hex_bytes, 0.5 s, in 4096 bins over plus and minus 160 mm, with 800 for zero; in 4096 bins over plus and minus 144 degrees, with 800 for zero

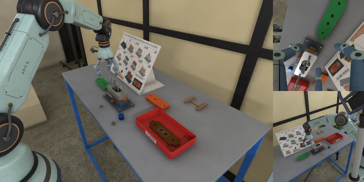R -179 430 897, 0 100 0, 85 0 53, 88, tips 0 -52 147, 45 26 147, -45 26 147. Base. Camera 568, -2 53 85, 100 4 0

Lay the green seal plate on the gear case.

C1C841AB88017FD7E9617800800800800800800800800800800800800
